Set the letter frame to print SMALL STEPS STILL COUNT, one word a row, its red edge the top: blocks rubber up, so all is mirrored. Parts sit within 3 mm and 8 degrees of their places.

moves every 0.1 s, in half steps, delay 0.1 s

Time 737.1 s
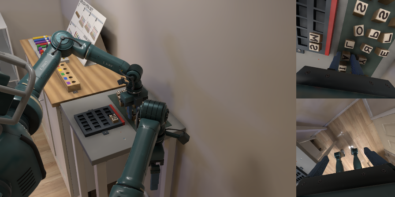C534 R509669402499600499516500401110e485643338 L494704514498600502586501552031e422623522

hold
L500500500500500500483
hold
hold
hold
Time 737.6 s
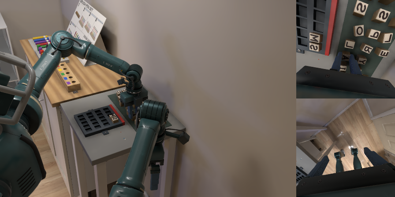C534 R509669402499600499516500401110e485643338 L494704514498600502586501552023e422623522

L500488500
L500468500
L491456501
L474456502500502500500
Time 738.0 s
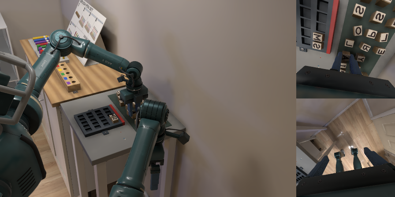C534 R509669402499600499516500401110e485643338 L493698514498600502586500552023e420621522

L449468505
L427482508
L417492508498502501500
L416496507e413536533
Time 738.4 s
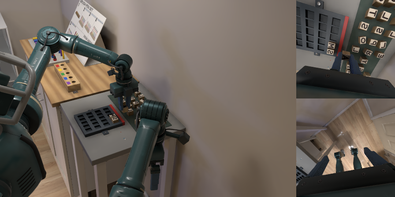C534 R509669402499600499516500401110e485643338 L479693515499600501586500550023e404622527

L431504503501502502500
L452512502501502502500
L475516503
L490522503
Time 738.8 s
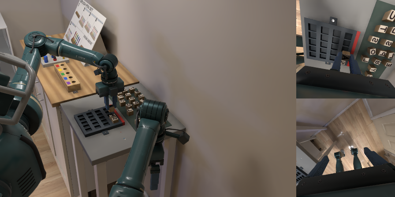C534 R509669402499600499516500401110e485643338 L468695516499600501587501549023e393629531

L498520501
L500510500
hold
hold
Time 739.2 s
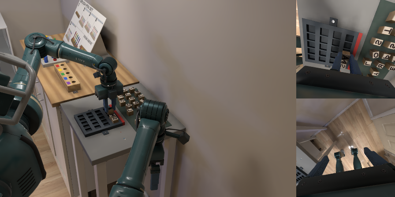C534 R509669402499600499516500401110e485643338 L467697516498600501587501549023e393630532

L501508502
L500516503
L500518503
L502516499
L502514499
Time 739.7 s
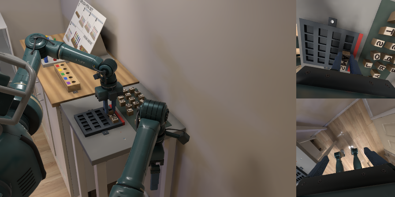C534 R509669402499600499516500401110e485643338 L467700516498600501587501549023e394631532

L500514500
L500512500
hold
L500504500
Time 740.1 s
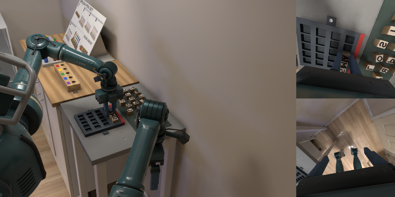C534 R509669402499600499516500401110e485643338 L467703516498600502587501549023e394632532

hold
hold
L500504500500500500515
L500504500500500500508
hold
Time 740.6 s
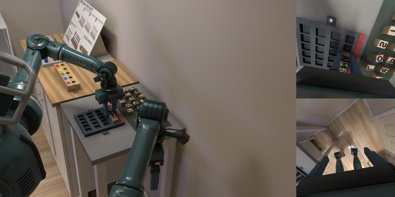C534 R509669402499600499516500401110e485643338 L467703516499600502587500549033e394632532

hold
L500490500
L500478500
L509472509
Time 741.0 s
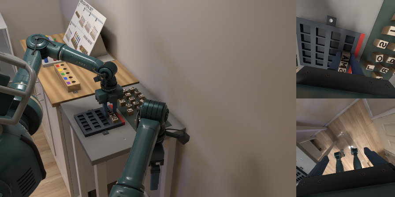C534 R509669402499600499516500401110e485643338 L467702516498600502587501549031e394632532

L522472524
L535480541
L551488560500502500500
L561494567
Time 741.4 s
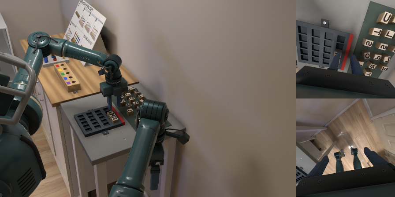C534 R509669402499600499516500401110e485643338 L475697525498600502587501549031e400628530

L565498569
L566500568
L564498567
L561498564
